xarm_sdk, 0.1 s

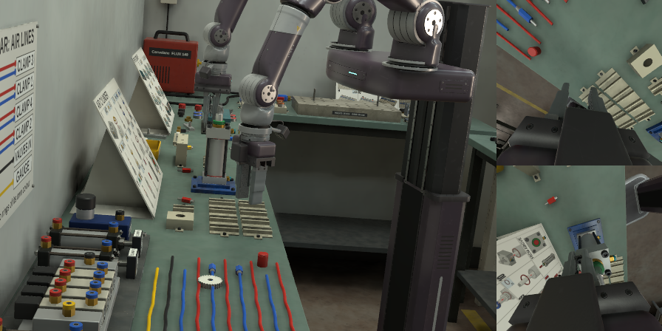R 455 -154 185, 1 0 -100, -95 30 0, 12. L 473 339 110, 0 0 -100, 34 -94 0, 39. Base. Camera 930 1868 543, -27 -93 -22, -96 26 9
right.set_servo_cartesian([454.7, -154.3, 184.6, -179.8, 0.3, -107.6])
right.set_gripper_position(108)
left.set_servo_cartesian([473.5, 339.1, 110.4, 179.8, 0.1, 19.9])
left.set_gripper_position(350)
base.move(0.0, 0.0, 0.0)

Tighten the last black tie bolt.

right.set_servo_cartesian([452.6, -155.2, 184.7, -180.0, 0.2, -107.7])
right.set_gripper_position(0)
left.set_servo_cartesian([473.1, 338.9, 110.7, 179.8, 0.1, 19.9])
